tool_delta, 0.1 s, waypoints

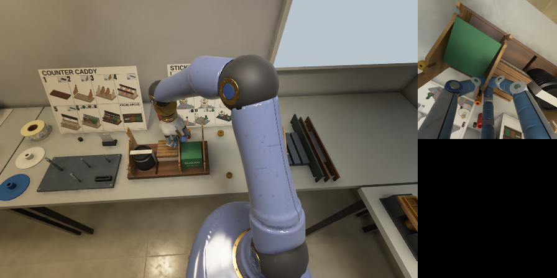R -126 619 453, 6 100 2, -100 6 -6, 2, tips 0 -12 146, 7 5 145, -4 5 145. Base. Camera 743, 0 80 60, 100 0 0

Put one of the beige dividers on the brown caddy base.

R496501506501502500502t500516492i483490488m516489487 B500500501
